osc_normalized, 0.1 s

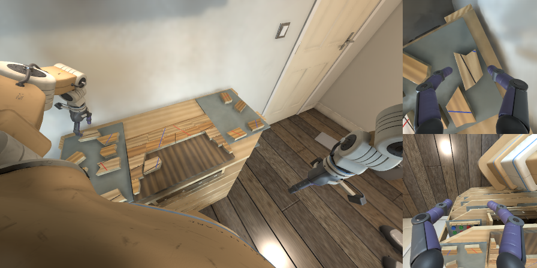R 372 -212 129, 0 0 -100, -71 71 0, 68, tips 0 -43 146, 0 42 146. L 240 787 77, -18 36 -91, 89 45 0, 69, tips 0 43 146, 0 -43 147. Base. Camera 85 36 603, 57 27 -78, 43 -90 0

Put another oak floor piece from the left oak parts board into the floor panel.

[0.000, 0.000, 0.000, 0.000, 0.000, 0.000, -0.09, 0.000, 0.000, 0.000, 0.000, 0.000, 0.000, -0.002, -0.001, -0.038, 0.000, 0.000, 0.000, -0.09, 0.000, 0.000, 0.000, 0.000, 0.000, 0.000, 0.000, 0.000, 0.000]
